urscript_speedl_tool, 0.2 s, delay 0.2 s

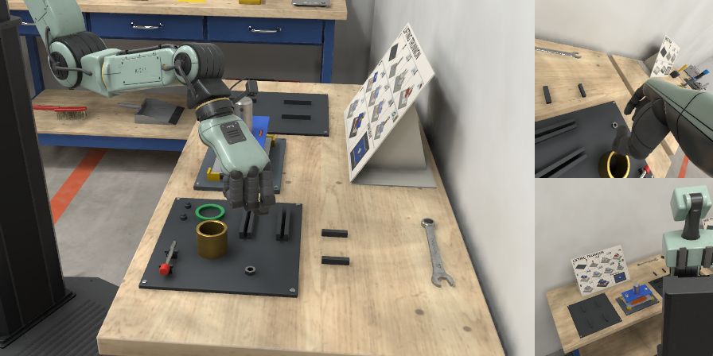R -27 549 907, 2 100 -2, 53 -3 -85, 15, tips 22 32 129, 23 80 130, 8 52 90, -13 48 80. Base. Camera 1512, 1 47 88, 100 -1 0

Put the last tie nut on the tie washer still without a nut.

speedl(in_tool([-0.027, 0.041, 0.170, 0.02, 0.02, 0.06]), a=5)
rq_move(223)
set_thumb([0.000, 0.000, 0.000])
set_index([0.000, 0.000, 0.000])
set_middle([0.000, 0.000, 0.000])
set_ring([0.000, 0.000, 0.000])
set_base([0.000, 0.000, 0.00])
